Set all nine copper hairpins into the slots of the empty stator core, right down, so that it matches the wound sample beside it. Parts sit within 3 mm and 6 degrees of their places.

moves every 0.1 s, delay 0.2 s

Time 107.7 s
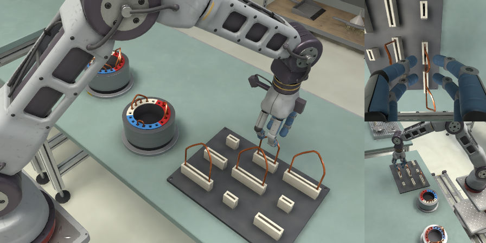C545 R557663403500600500565500576025t518479646i518521647m482521647r482479646e477559374

R500514500
R500512500
R500508500
R500505501
hold
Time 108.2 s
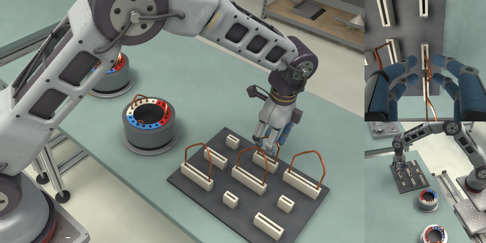C545 R557670403500600500565500576025t518479646i518521647m482521647r482479646e479561375

hold
hold
Rt500507501i500495500m500496501r500504501
hold
Rt500508500i500495500m500495500r500505501
Rt500509499i500494500m500494500r500506500
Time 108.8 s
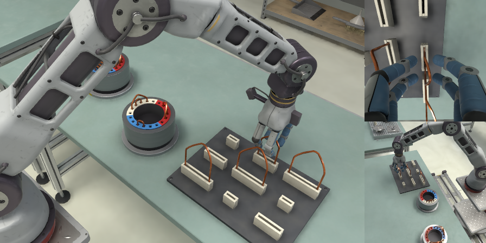C545 R557671403500600500565500576023t518481647i518520647m482520647r482480647e479562375

Ri500494499m500493499r500507499
Ri500493499m500493499r500507499
Ri500493498m500493498r500507498
Ri500495499
hold
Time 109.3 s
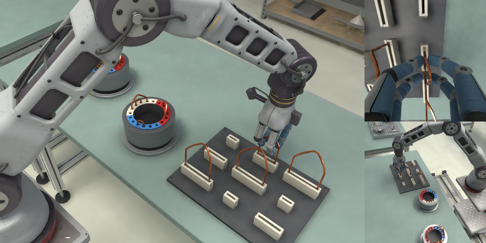C545 R557671403500600500565500576002t518493646i518511646m482511647r482489647e479562375

Rt501501499
hold
hold
hold
R500498499
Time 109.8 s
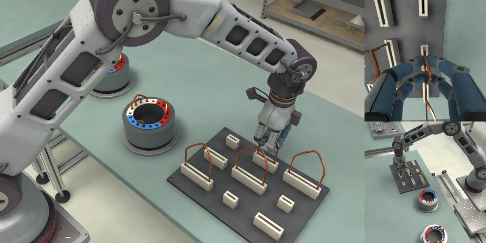C545 R557671403500600500565500576000t519493646i518507646m482507646r482492646e479562375

R500496499
R500494500
R500492500
R500488500
R500484500
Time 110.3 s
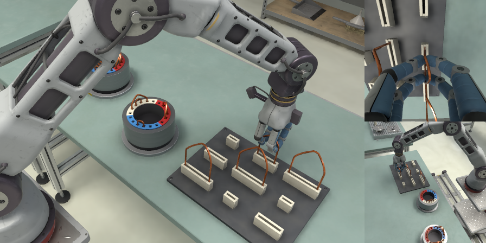C545 R556670403500600500565500576000t519493646i518507646m482507646r482493646e479561375

R499481500
R500479501
R500479501
R501479500
R501478500500501500500
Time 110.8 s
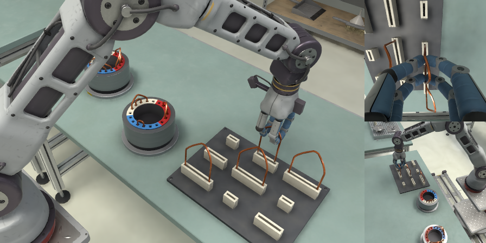C545 R556661403500600500565500576000t519493646i518507646m482507646r482493646e476558374

R501478500500503500500
R499478501500505500500
R498479501500507500500
R495479501500510500500
R493479501500513500500
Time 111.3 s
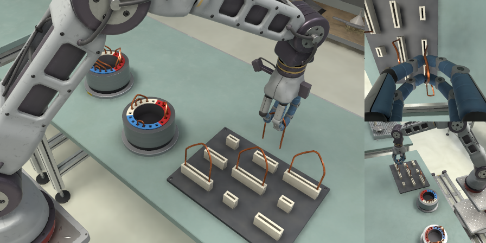C545 R557649403500600500569500573000t519493646i518507646m482507646r482493646e473555373

R490480502500516500500
R488483503500518500500
R486486504500518501500
R485490504500518501500
R483494504500519500500
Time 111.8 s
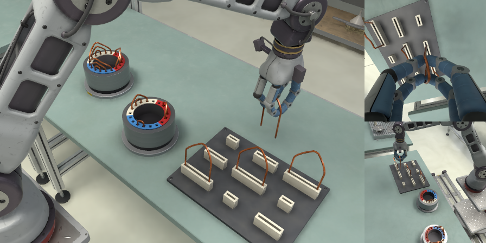C545 R552639404501600500585499553000t519493646i518507646m482507646r482493646e467550372

R481496504500519500500
R478498506500519500500
R475499507500519500500
R473500507500519500500
R473500506500519501500
